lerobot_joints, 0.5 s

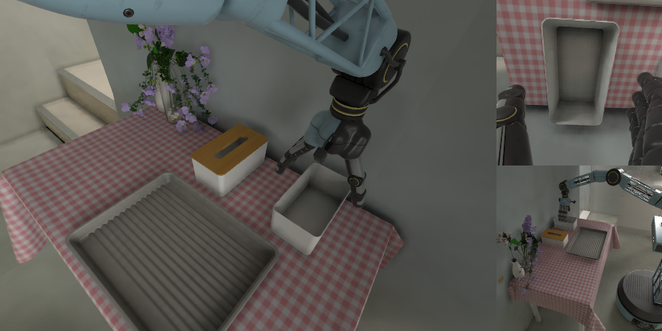R joints 16 67 10 46 -10 66 -98, 962 -198 159, 3 1 -100, 0 100 1, 152, tips 0 -92 176, 30 91 178, 0 91 178, -30 90 178. Torso joints 529. Camera 545 -284 550, 59 42 -69, 62 -78 6
{"j1.pos": 16.4, "j2.pos": 67.1, "j3.pos": 10.2, "j4.pos": 46.3, "j5.pos": -9.6, "j6.pos": 65.8, "j7.pos": -98.4, "grip.pos": 100, "thumb_x.pos": 0.0, "thumb_y.pos": -92.4, "thumb_z.pos": 176.4, "index_x.pos": 30.3, "index_y.pos": 91.1, "index_z.pos": 178.0, "middle_x.pos": 0.0, "middle_y.pos": 91.0, "middle_z.pos": 177.9, "ring_x.pos": -30.3, "ring_y.pos": 90.3, "ring_z.pos": 177.9, "t1.pos": 529.4}

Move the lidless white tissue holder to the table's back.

{"j1.pos": 21.2, "j2.pos": 53.6, "j3.pos": 14.2, "j4.pos": 67.1, "j5.pos": -12.5, "j6.pos": 59.6, "j7.pos": -96.2, "grip.pos": 100, "thumb_x.pos": 0.0, "thumb_y.pos": -93.1, "thumb_z.pos": 176.2, "index_x.pos": 30.3, "index_y.pos": 91.0, "index_z.pos": 178.1, "middle_x.pos": 0.0, "middle_y.pos": 90.8, "middle_z.pos": 178.0, "ring_x.pos": -30.3, "ring_y.pos": 90.4, "ring_z.pos": 177.8, "t1.pos": 529.3}
